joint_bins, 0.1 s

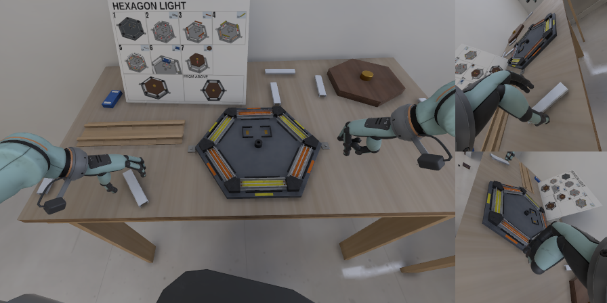R joints 58 71 -47 113 109 -67 6, 474 -180 97, 0 0 -100, 45 89 0, 0, tips 18 37 67, 15 39 104, 5 37 62. L joints -17 66 17 136 96 -69 6, 331 318 44, 4 -4 -100, -75 66 -5, 60, tips 13 -2 105, 18 -74 105, 4 -74 105. Torso joints 231. Base. Head 12 46. Camera 142 17 495, 57 14 -81, 21 -98 -3

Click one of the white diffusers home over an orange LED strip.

125 132 131 122 134 127 119 0 128 128 128 128 128 128 128 128 128 129 127 126 128 126 128 128 164 128 127 128 128 130 128 128 130 128 128 128 128 128 128 128
